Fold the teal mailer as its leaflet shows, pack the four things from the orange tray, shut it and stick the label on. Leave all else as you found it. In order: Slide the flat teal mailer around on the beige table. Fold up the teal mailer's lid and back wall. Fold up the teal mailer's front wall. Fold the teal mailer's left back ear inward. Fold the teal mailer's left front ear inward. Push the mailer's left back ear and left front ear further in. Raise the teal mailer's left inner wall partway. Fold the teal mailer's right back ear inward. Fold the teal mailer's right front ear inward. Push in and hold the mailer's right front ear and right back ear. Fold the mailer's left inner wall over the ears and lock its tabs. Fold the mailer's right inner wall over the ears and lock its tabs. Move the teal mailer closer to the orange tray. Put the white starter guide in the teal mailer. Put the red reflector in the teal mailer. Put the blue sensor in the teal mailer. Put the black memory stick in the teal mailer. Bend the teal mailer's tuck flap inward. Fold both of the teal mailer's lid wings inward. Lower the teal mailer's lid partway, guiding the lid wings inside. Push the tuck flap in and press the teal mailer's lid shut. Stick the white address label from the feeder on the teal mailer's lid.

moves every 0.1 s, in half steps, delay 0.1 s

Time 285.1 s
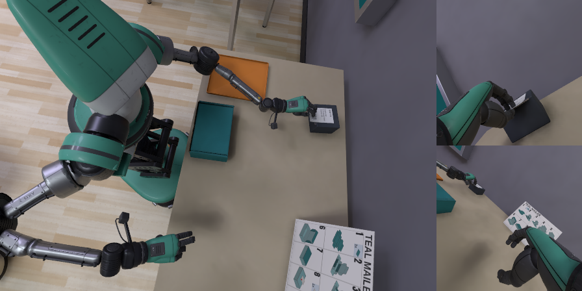C570 R482701238532594507594467511057t515511624i524582626m507583626r490540567l479539560e363657249 L624723370579561498439579502000t515457623i523442625m506441625r491460560l479460554e502699419

L500498500i499508497m500511495r500500497l500500498
L500486500r499499498l500499498
L500476500
L500466500500500500500
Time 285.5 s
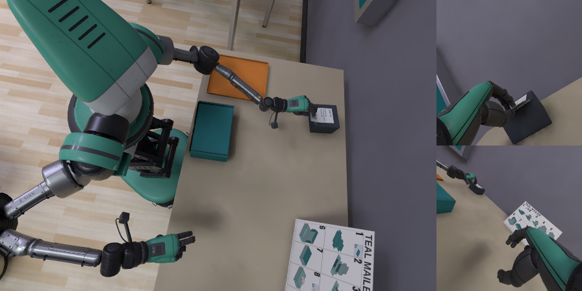C570 R482701238532594507594467511057t515511624i524582626m507583626r490540567l479539560e363657249 L625721370578562498438579502000t516456623i524444625m507444624r490459558l479459552e502699420

L497456500t501489495r500499499l500499499
L497450500
L499446501m499506498r500499499l500499499
L500442500
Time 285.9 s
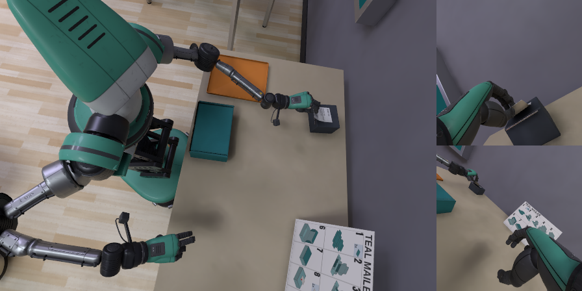C570 R482701238532594507594467511057t515511624i524582626m507583626r490540567l479539560e363657249 L624712370579562498439579501000t516455623i524444624m507445624r490458557l478458551e503696423

L500438500e509470517
L499438501r500499499
L486442503
L465450508
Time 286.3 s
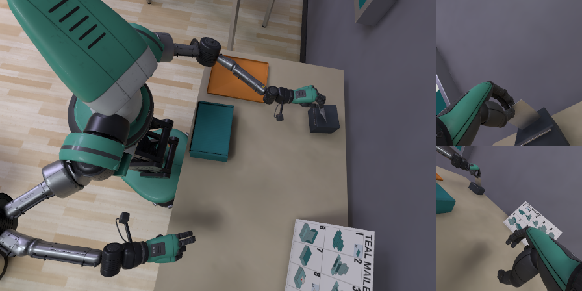C570 R482701238532594507594467511057t515511624i524582626m507583626r490540567l479539560e363657249 L623700370579561498439579501000t516456623i524444624m506445624r490458556l478458551e504691426

L441462510
L421482516
L410496516e463500567
L406502517
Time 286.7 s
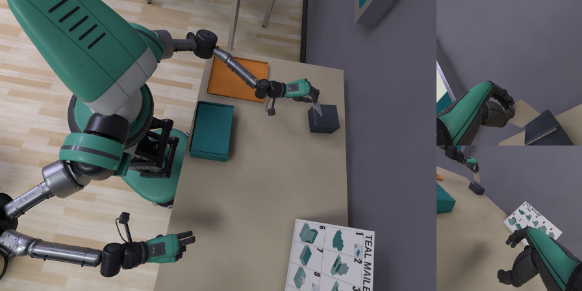C570 R482701238532594507594467511057t515511624i524582626m507583626r490540567l479539560e363657249 L609695373579561498439579501000t516456623i524444624m506445624r490457556l478458551e498691438

L407502516
L407502516
L406502517
L406500517e457486550
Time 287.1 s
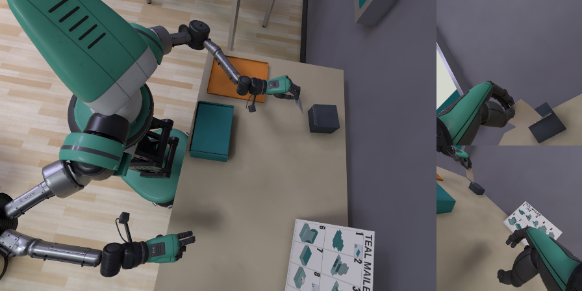C570 R482701238532594507594467511057t515511624i524582626m507583626r490540567l479539560e363657249 L590695376579561498439579502000t516456623i524444624m506445624r490457556l478458551e490691449

L415500516e463482545
L430500513
L451504508500500503500
hold
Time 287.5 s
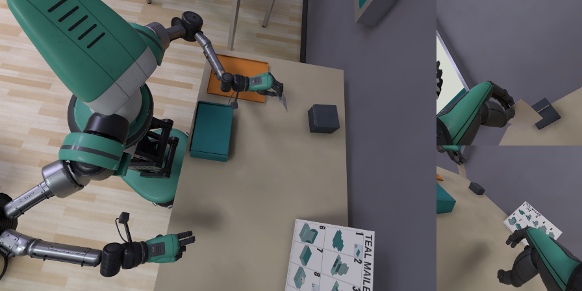C570 R482701238532594507594467511057t515511624i524582626m507583626r490540567l479539560e363657249 L575695379579562498438579502000t516456623i524444624m506445624r490457556l478458551e483688457

L494500503
L500500500
hold
R499498501 L500498500
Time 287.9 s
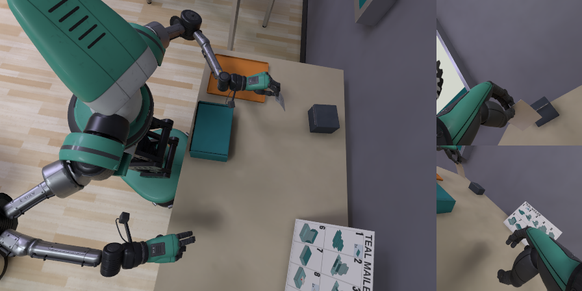C570 R482701238532594507594467511057t515511624i524582626m507583626r490540567l479539560e363657249 L575696379579562498438579502000t516456623i524444624m506445624r490457556l478458551e483688457

R499486501e497490500 L499484499499500499500e490516493
R497468500500500497500e494474494 L499464499e477528483
R497452500e493456490 L497448500500500497500e466530472
R497444500e496446487 L499440501t500489496m499506496e464526465
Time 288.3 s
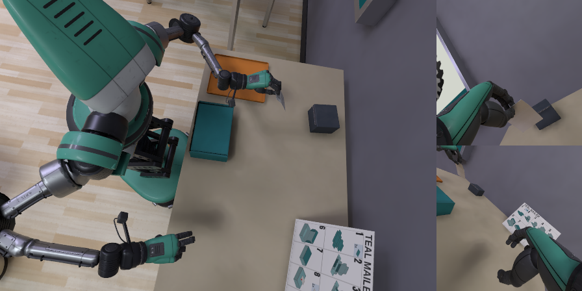C570 R482695238533594507593466511057t515511624i524582626m507583626r490540567l479539560e362653249 L575689379579561498439579501000t516456623i524444624m506445624r490457556l478458551e479692454

R499448501e498444484 L499446501e465526458
R501452499e500444486 L503454500e464528451
R504464499e501444484 L503466500e459528444
R501482499500500503500e503454486 L503484500e456538439
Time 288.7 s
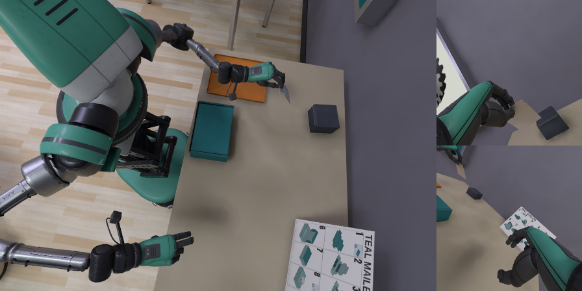C570 R482684238533594507593466511057t515511624i524582626m507583626r490540567l479539560e362641246 L575679379579561498439579502000t515455623i524444624m506445624r490457556l478458551e472697445

L500498500500500500500e468536453
R500502500 Le485524475
hold
hold
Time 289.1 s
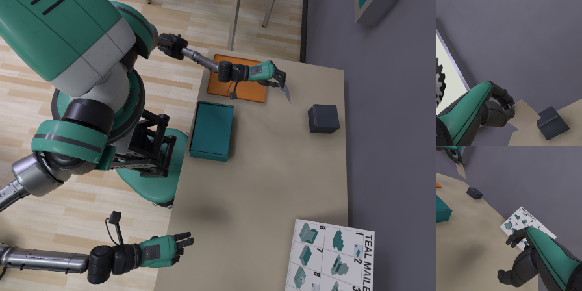C570 R482685238532594507594467511057t515511624i524582626m507583626r490540567l479539560e362638245 L575680379579562498438579502000t515455623i524444624m506445624r490457556l478458551e468701439

hold
B499500500
B493503500
L500498500 B482507500
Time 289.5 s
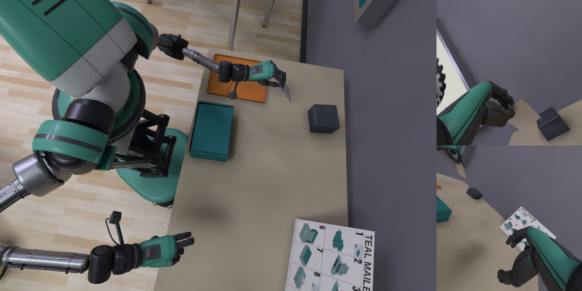C570 R481685238532595507594468511057t515511624i524582626m507583626r490540567l479539560e362638245 L574680379579562498438579502000t515455623i524444624m506445624r490457556l478458551e467701439

B469513499
B458517499
B449521499
B443523499
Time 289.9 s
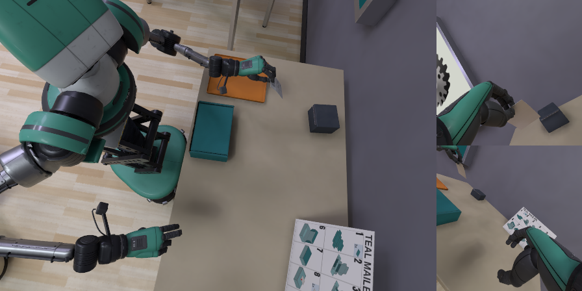C570 R464685249532594507594467511057t515511624i524582626m507583626r490540567l479539560e347639254 L558680389579561498439579502000t515455623i524444624m506445624r490457556l478458551e453701448

B440525499
B440525499
B442524499
B447522499
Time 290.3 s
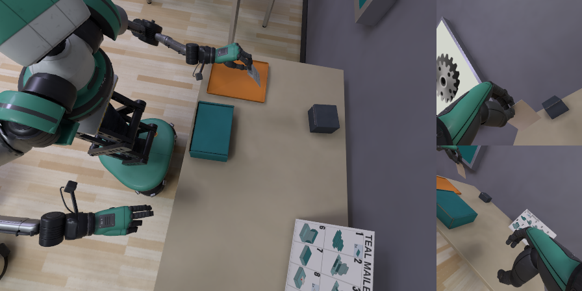C570 R442685262532594507594467511057t515511624i524582626m507583626r490540567l479539560e325639268 L536679403579561497439579502000t515455623i524444624m506445624r490457556l478458551e432701462

B455518499
B466514500
B478509500
Lt500490496i499507497m500506497
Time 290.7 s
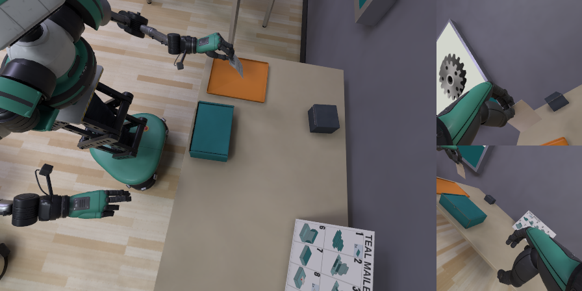C570 R431684270533594507594467511057t515511624i524582626m507583626r490540567l479539560e312639277 L525679410579561497439579502000t515455623i524444624m506445624r490457556l478458551e418701470

hold
hold
hold
hold
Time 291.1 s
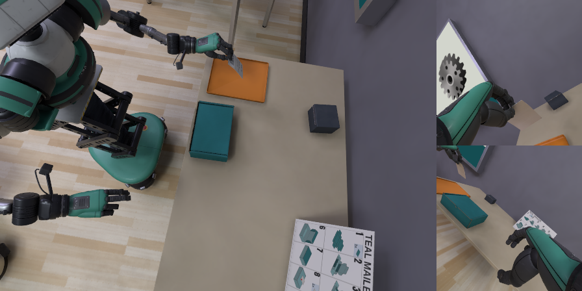C570 R431685269532594507594467510057t515511624i524582626m507583626r490540567l479539560e311639277 L526680409579562497438579502000t515456623i524445624m506445624r490457556l478458551e418701470

hold
hold
hold
R529506514497490503500t500504501i500497500m500496500 L495506479
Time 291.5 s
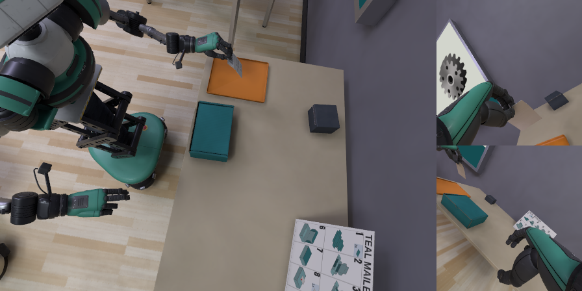C570 R431685269532594507594467510057t515511624i524582626m507583626r490540567l479539560e311639277 L525680410579561497439579502000t515456623i524445624m506445624r490457556l478458551e418701470

R556512531496480504500t500505501i500492500m500491500 L486510459500502500500
R576518542493472507500t500505500i500491499m500495499 L482514441
R583518544493472507500t500504500i500494500m500494500 L483516437500502500500
R586518546493470507500t500504500i500497500m500496500 L482516432500504500500
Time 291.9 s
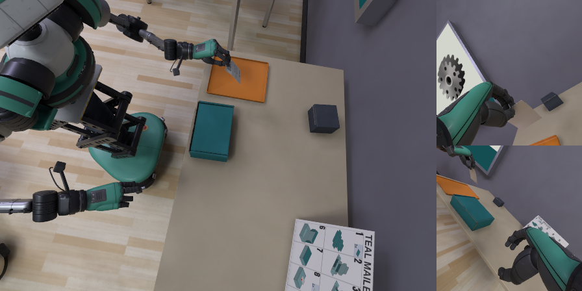C570 R446688278526596508592473530043t515516625i524574626m507575625r490540567l479539560e327638265 L522683398579562496439579503000t515456623i524445624m506445624r490457556l478458551e419705463

R584518548493470507500t500504500 L479516433e505514460
R583516549493470507500t500501500i500499500m500499500 L479516433500504500500
R584516548493472507500t500507499i500496499m499496499r500500499l500500499 L480518434
R584516548493472507500t500502500i500500499m499500500l499500500 L480518434500504500500
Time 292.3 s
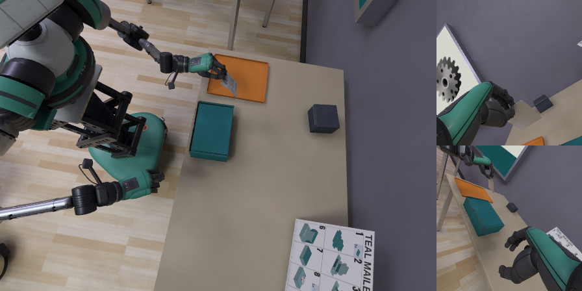C570 R461692286519598509586479547038t515520625i524572626m507572625r490540566l479539560e350644255 L518686386579562495439579504000t515456623i524445624m506445624r490457556l478458551e419708455

R584518548492470506500l499500500 L480516434500504500500
R584518548492470506500i500502500m500502500l500500501 L480516434
R584518548493470507500l501500500 L479516433500504500500e503508456
R584516548493470507500 L479518433e503506459
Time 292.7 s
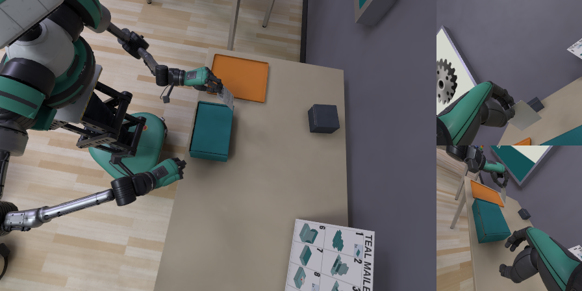C570 R480696297511599507573487567037t515521625i524573625m506573625r490540566l479539560e375651254 L513690370578562493439579506000t515456623i524445624m506445624r490457556l478458551e419710445

R584516548492470506500 L480518434500504500500e505502460
R584516548492470506500 L480516434e515494467
R584518548493470507500e617510554 L479516435500504500500e521490470
R584518548493472507500e614506566 L479516435e513494466
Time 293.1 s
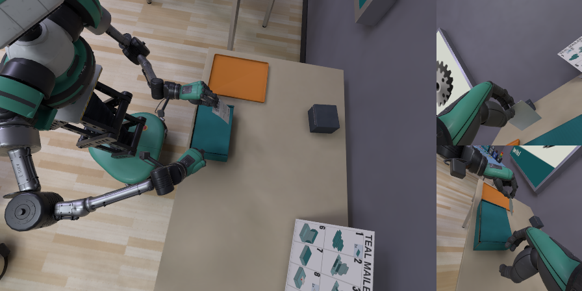C570 R497700306504600504558494581037t515521625i524573625m506573625r490540566l479539560e400655262 L509693357578562491439579508000t515456623i524445624m506445624r490457556l478458551e422710438

R583516546492472506500e609502577 L482516438499504501500
R572516541493476504500 L485512447
R557512533494480503500 L488510461
R531506519 L491506478500502500500
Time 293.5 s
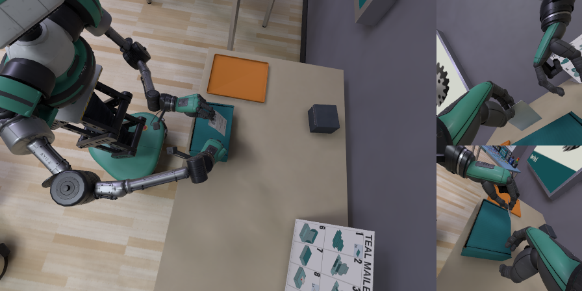C570 R509703313500600501545499589037t515521625i524573625m506573625r490540566l479539560e419656278 L507696348578562490439579508000t515456623i524445624m506445624r490457556l478458551e422710431

R510500507497496500500
hold
hold
R500500500
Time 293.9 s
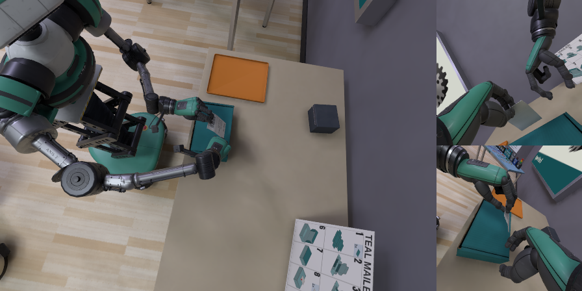C570 R510703314500600500543500590037t515521625i524573625m506573625r490540566l479539560e421655280 L506696347578562489439579508000t515456623i524445624m506445624r490457556l478458551e422710430

L501510501
L501528501
L497544500
L492550500
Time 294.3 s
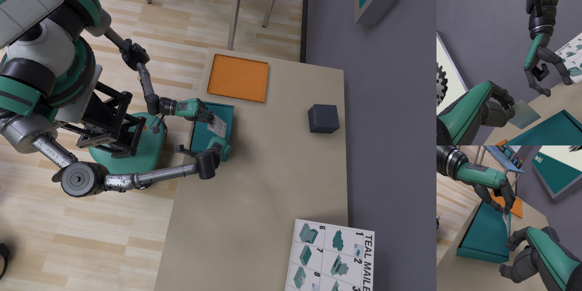C570 R511703314500600500543500590037t515521625i524573625m506573625r490540566l479539560e421656280 L507701347578562489439579508000t515456623i524445624m506445624r490457556l478458551e420710431

L484548502
L477546503
L476540505
L479536502e489506509
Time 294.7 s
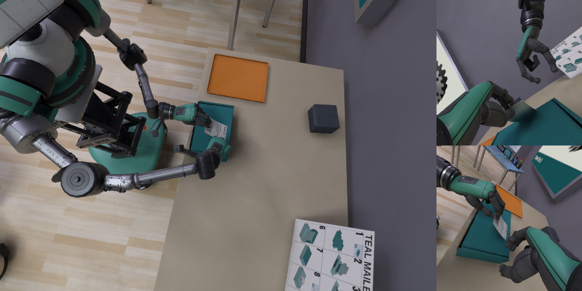C570 R511703314500600500543500590037t515521625i524573625m506573625r490540566l479539560e421656280 L503710347578562489439579508000t515456623i524445624m506445624r490457556l478458551e416713433

L484532502e493504507
L487528502e493502504
L490526502e492504503
L492526500e493502502
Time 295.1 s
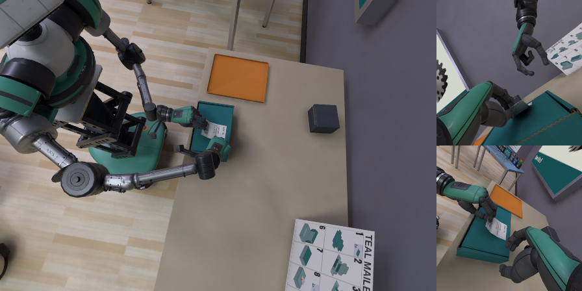C570 R511703314500600500543500590037t515521625i524573625m506573625r490540566l479539560e421655280 L500716347578562489439579509000t515456623i524445624m506445624r490457556l478458551e415713434

L493522502
Li498507498m500505498
hold
hold
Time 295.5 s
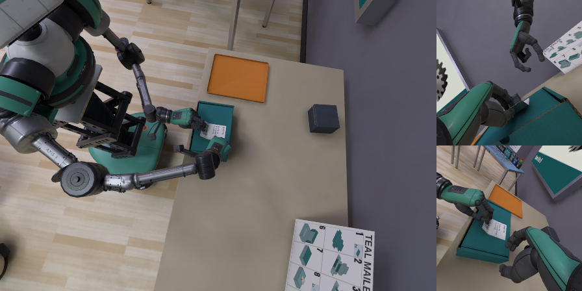C570 R511703314500600500543500590037t515521625i524573625m506573625r490540566l479539560e421655280 L499719348578562489439579509000t515456623i523445624m506445624r490457556l478458551e414713435

hold
R508510530 L499500501
R517522560 L497500500500498500500
R526534594 L496500501
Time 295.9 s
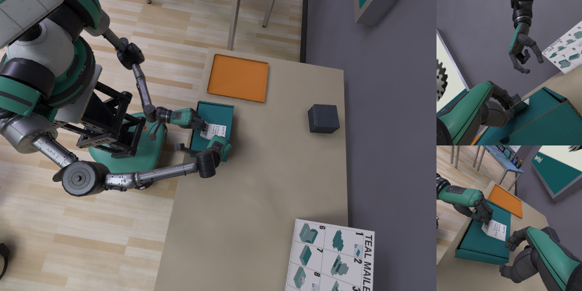C570 R512705319500600500543500590037t515521625i524573625m506573625r490540566l479539560e423656283 L499719348578562490439579508000t515456623i523445624m506445624r490457556l478458551e414714435

R530538604
R529538603e535512564
R524538587e531508560
R515538559501500499500
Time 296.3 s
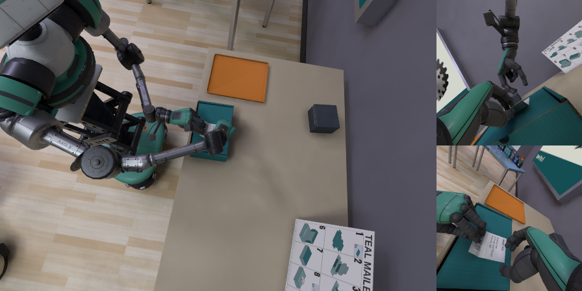C570 R518713339499600500543501590037t515521625i524573625m506573625r490540566l479539560e430659295 L499719348578562490439579508000t515456623i523445624m506445624r490457556l478458551e414714434

R508540532
R504536510
R503530503
R500522500
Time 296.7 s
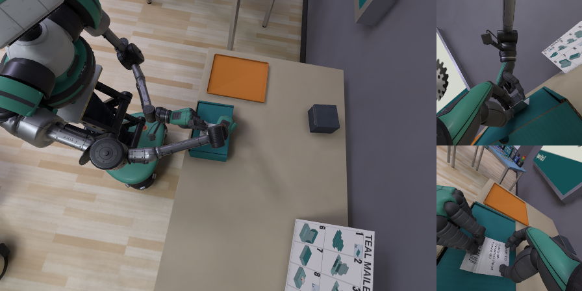C570 R519720343499600500543500590037t515521625i524573625m506573625r490540566l479539560e432662300 L499719348578562490439579508000t515456623i523445624m506445624r490457556l478458551e414714434

R499518501
R497514500
L500500500
hold
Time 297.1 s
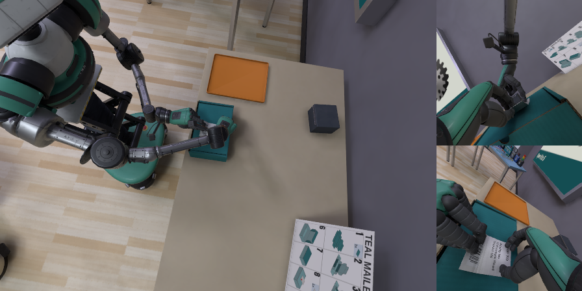C570 R519721343500600500543500590037t515521624i524573625m506573625r490540566l479539560e432663300 L498719348578562490439579508000t515456623i523445624m506445624r490457556l478458551e414714434

hold
Rm501500501 L506494500t500495498i499504499m500503499
L511486500t499500500i500501500m500501500
L516480498t500501500i500499500m500499500
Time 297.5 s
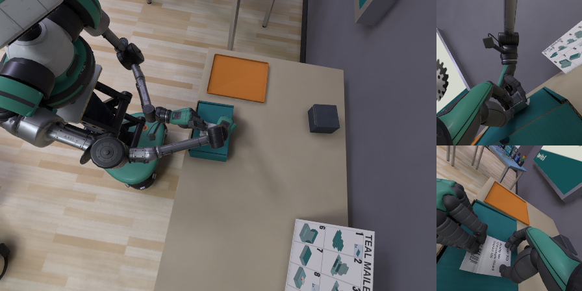C570 R519721343500600500543500590037t515521624i524573625m506572625r490540566l479539560e432663300 L499718348578562490439579508000t515457623i523445625m506445625r490457556l478458551e414714434

R499512499t500501500 L516484498t500501500i500498500m500498500
L510490498t500502500i500497500m500497500
Lt500503500i500497500m500497500
Lt500513500i500491500m500491500r500500503l501502502
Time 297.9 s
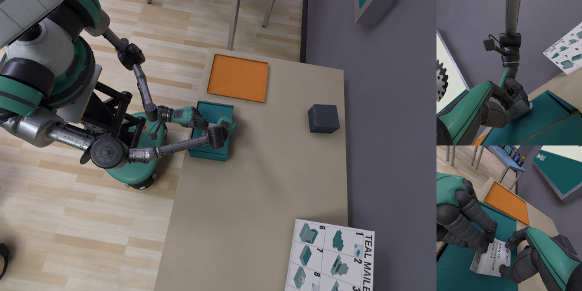C570 R519721343500600500543500590037t515520625i524573625m507572625r490540566l479539560e432663300 L501716347578562490439579508002t515459624i523442625m506442625r490457556l478458551e415713433

Lt500522500i500485500m500486500r500501504l501502503
Rm500501501 Lt500524500i500488501m500489501r500502507l501502506
Lt500519499l500501505
Rt500502499 Lt500512499r500500504l500501503
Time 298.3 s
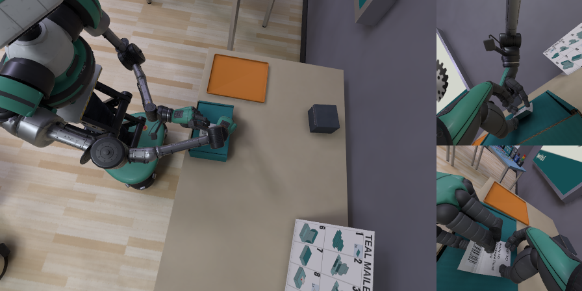C570 R519721343500600500543500590037t515520625i524573625m507572625r490540566l479539560e432663300 L501715347578562490439579508039t515483624i523429625m506429625r490459563l479461556e415713433

Rm499501501 L503502500t500506499r500500502l500500502
L501500499t500502500r500500502l500500502
Lt500493502
Rt500504500i500499500m500499500 Lt500490502
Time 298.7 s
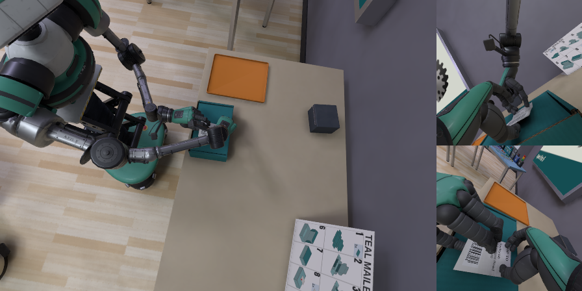C570 R519722343501600501543499590036t515521624i524573625m506572625r490540566l479539560e432663300 L501716347578562490439579508043t515487623i523428626m506429626r490459565l478461559e415713433

Rt501509499i499497500m500496499r500501498l500500498 Lr500500501
Rt501514497i499494499m500494498r500500497 Lt500495500
Rt501513498l501500497 L497500500
Rt500507499i500497500m500499500r500500497 L489500503
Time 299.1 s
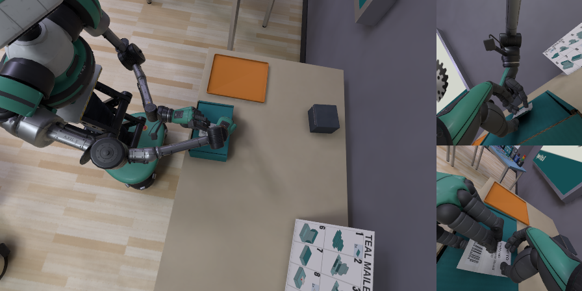C570 R519722343500600501543499590019t516533622i523569624m506566623r490540563l479539557e432663300 L501715347578562490439579508034t515478624i523428626m506429626r490459566l478461559e415713433

Rt499489502i501504501m500506502r500500502l500500502 L480498503
Rr500500502l500500502 L475498503
R500500500500500500500t499489502i501506501r500501503 L507502498
Rt499491502i501506502m501504502r500500502l500500501
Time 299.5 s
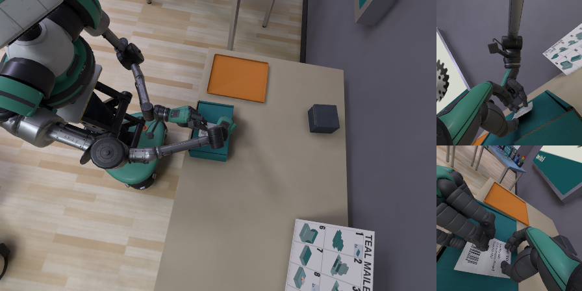C570 R519722343500600501543499590031t515525623i524571625m506571625r490540565l479539559e432663300 L498716348578562490439579508034t515478624i523429626m506429626r490459566l478461559e414714434

Rt500493501i501503501m501504501
Rt500495501i500499500m500502500
Rt499495501
R497504497i499498499 L494498500
